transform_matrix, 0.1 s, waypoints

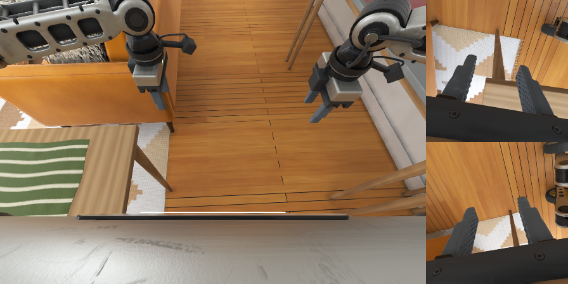R 391 -250 142, 0 0 -100, -100 0 0, 50. L 431 131 141, -1 0 -100, -100 1 1, 51. Base. Head 0 63. Camera 105 0 521, 45 0 -89, 0 -100 0
right matrix: -0.005 -1.000 -0.004 0.391 -1.000 0.005 0.003 -0.250 -0.003 0.004 -1.000 0.142; gripper: 0.050
left matrix: -0.009 -1.000 -0.006 0.431 -1.000 0.009 -0.001 0.131 0.001 0.006 -1.000 0.141; gripper: 0.051
base: 0.000 0.000 0.000
head: 0.000 1.100

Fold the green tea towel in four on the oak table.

right matrix: -0.005 -1.000 -0.001 0.388 -1.000 0.005 0.003 -0.251 -0.003 0.001 -1.000 0.143
left matrix: -0.011 -1.000 -0.003 0.430 -1.000 0.011 -0.001 0.131 0.001 0.003 -1.000 0.142
base: 0.008 0.000 0.000
head: 0.002 1.099
